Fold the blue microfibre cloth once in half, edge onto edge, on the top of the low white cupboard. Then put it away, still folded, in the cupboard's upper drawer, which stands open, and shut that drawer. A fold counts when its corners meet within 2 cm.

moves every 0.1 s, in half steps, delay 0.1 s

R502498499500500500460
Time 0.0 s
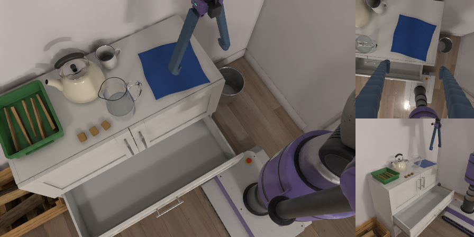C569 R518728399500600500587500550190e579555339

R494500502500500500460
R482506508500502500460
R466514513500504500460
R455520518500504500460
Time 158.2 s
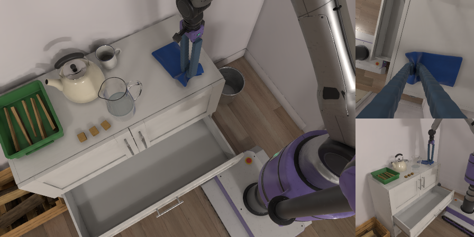C569 R510780419500600500438500578008e552584373

R494448502
R496444501
R501442502
R501440504
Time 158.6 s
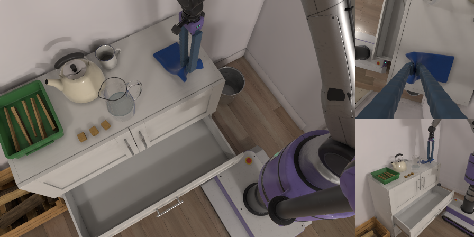C569 R509769419500600500438500578008e556578368

R501442504
R499444503
R498446501
R498444501
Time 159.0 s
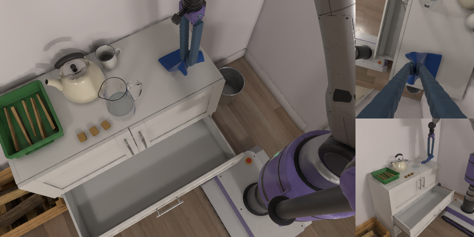C569 R509758420500600500438500578008e560573364

R502446499
R502446499
R501446497
R500446494
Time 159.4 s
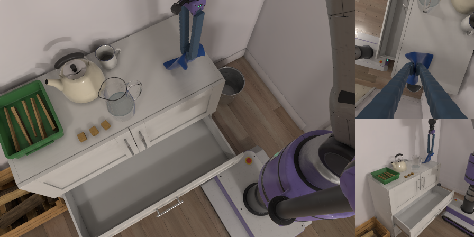C569 R509747420500600500438500578008e564568359

R500446487
R503446482
R506446479
R508452479
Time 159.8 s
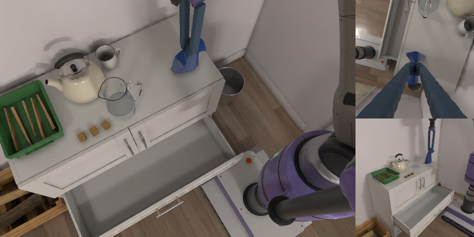C569 R509737418500600500438500578008e568565355

R508460479
R508468479
R507472481
R506478486
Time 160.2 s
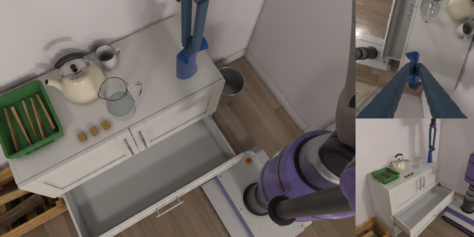C569 R511728413500600500438500578008e572560348

R503484489
R502490493
hold
hold
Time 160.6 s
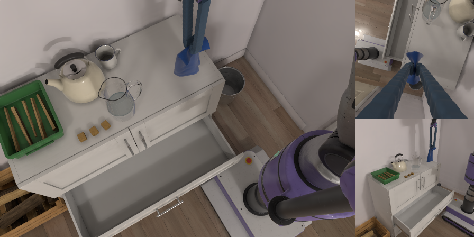C569 R511726412500600500438500578008e573559347

hold
hold
hold
hold
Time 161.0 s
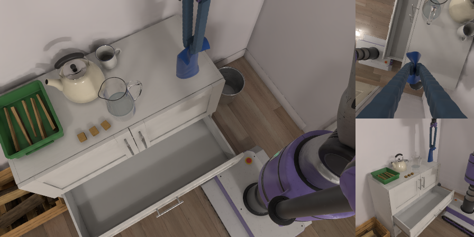C569 R511726412500600500438500578008e573559347

hold
hold
hold
hold
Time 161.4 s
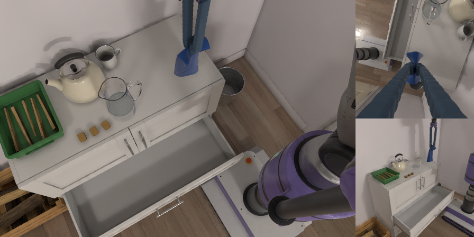C569 R511726412500600500438500578008e573559347

hold
hold
hold
hold
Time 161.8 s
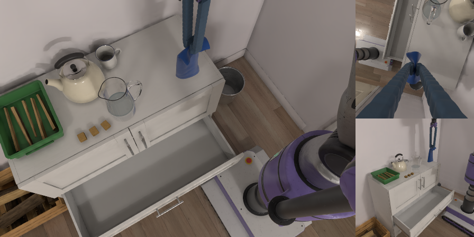C569 R511726412500600500438500578008e573559347

hold
hold
hold
hold
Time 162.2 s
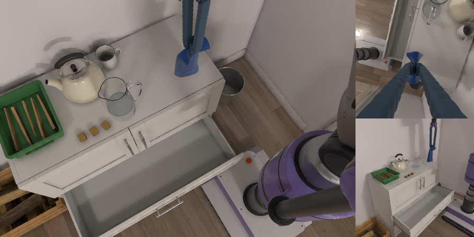C569 R511726412500600500438500578008e573559347

hold
hold
hold
hold
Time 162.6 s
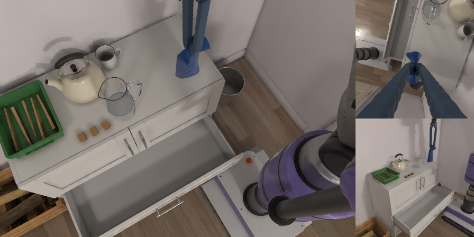C569 R511726412500600500438500578008e573559347

hold
hold
hold
hold
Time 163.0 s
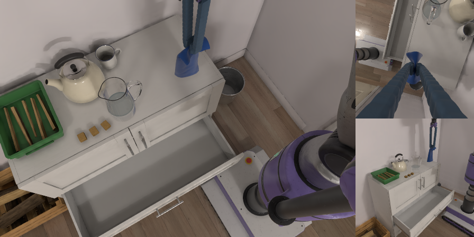C569 R511726412500600500438500578008e573559347

hold
hold
hold
hold
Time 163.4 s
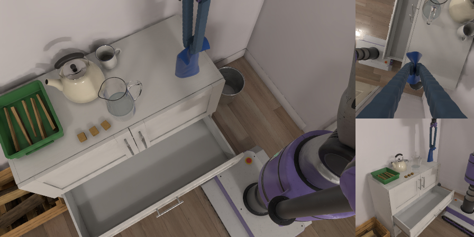C569 R511726412500600500438500578008e573559347

hold
hold
hold
hold
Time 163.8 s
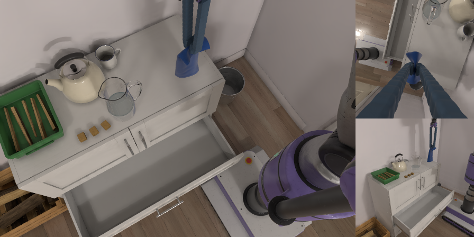C569 R511726412500600500438500578008e573559347

hold
hold
hold
hold
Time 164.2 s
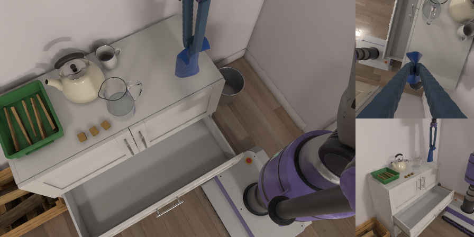C569 R511726412500600500438500578008e573559347

hold
hold
hold
hold
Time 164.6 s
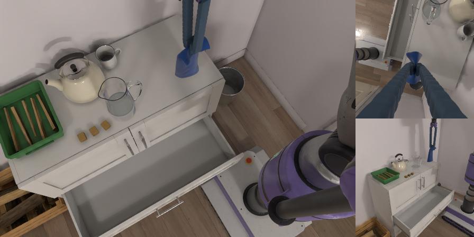C569 R511726412500600500438500578008e573559347

hold
hold
hold
R504496492500504500500
R508496485500506500500
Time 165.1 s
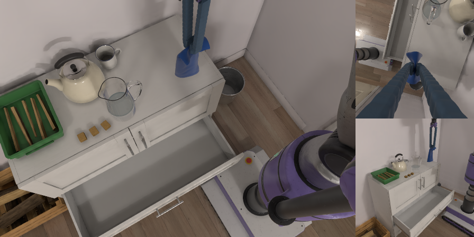C569 R511726412500600500438500578008e573559347

R508494479501508502500
R507496475500512500500
R509494470500514500500
R510494465500516500500
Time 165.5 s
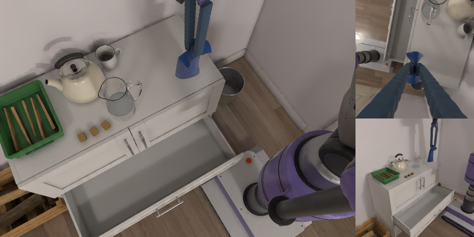C569 R513726407500600500444500583008e575557343

R516494459500518500500
R516498457498520501500
R517500453497522499500
R520498450497526499500
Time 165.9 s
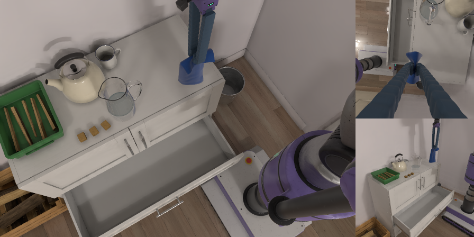C569 R516726399500600500456500590008e579554337

R519498448498528501500
R519500446498528501500
R519504446497530499500
R517506447497532499500
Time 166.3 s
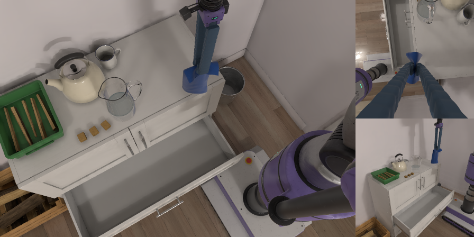C569 R520727387500600500476500597008e583551331

R517512448497532499500
R517520448498530501500
R515532449498530501500
R515542449498530501500
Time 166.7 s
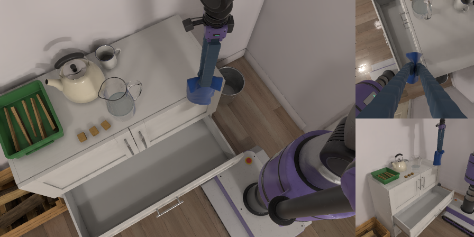C569 R523730378500600500496500600008e584550327

R515550453497532499500
R515558460497532499500
R514562464498530501500
R513562467498530501500
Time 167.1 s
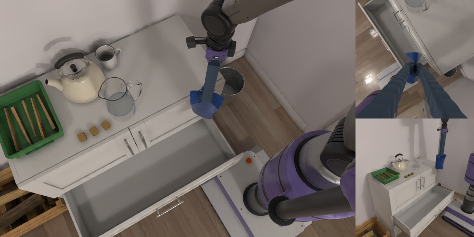C569 R526742368501600500520500598007e580552327

R512560473500532500500
R510558480501530502500
R512560484499526503500
R512564486498524501500
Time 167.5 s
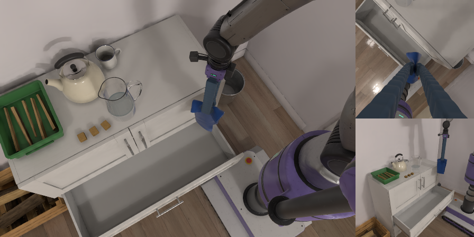C569 R529757361500600500544500590007e569557334

R508568487500524500500
R507570487500524500500
R511570488501524502500
R512572490501522502500
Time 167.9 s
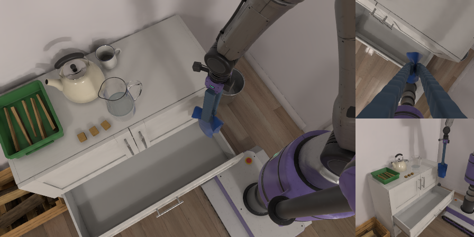C569 R531773359501600499559500581007e555566342

R510574493501522502500
R511576496500524500500
R511576496500524500500
R511574494501524502500
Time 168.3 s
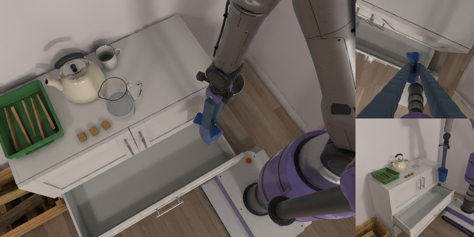C569 R533791358501600499572500569007e540579353

R510574493501522502500
R508572493501520502500
R504572499503514501500
R504570499
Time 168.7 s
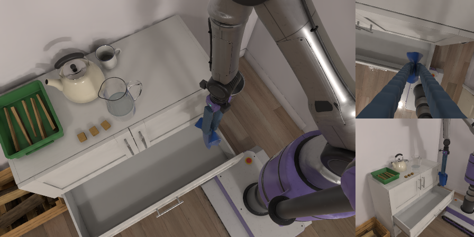C569 R535808357501600499582500557007e527596362

R503570497501504502500
R501570497
R502572499500504500500
R502572499
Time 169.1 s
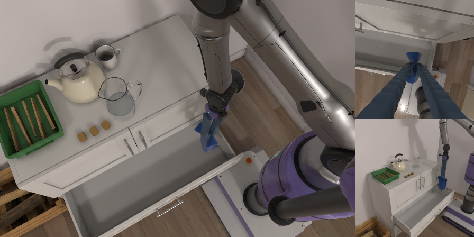C569 R535824357500600499584500555007e517615370

R504574501503504501500
R503572503
R504566501501504502500
R503558501
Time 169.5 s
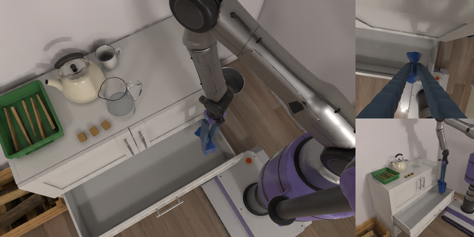C569 R536839357501600500585500553007e511629374

R503552501501502502500
R500546500503502501500
R501542497
R503538497500502500500
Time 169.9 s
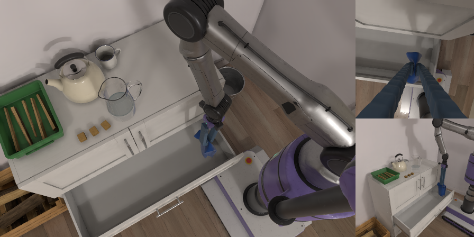C569 R536853357501600499586500551007e506646378

R502532499
R502524499501502502500
R501518497
R502514499
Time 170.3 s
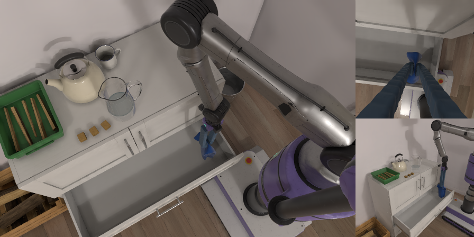C569 R536860357500600499586500550007e505652379

R500506500
R500500500502502499500
hold
R501496497
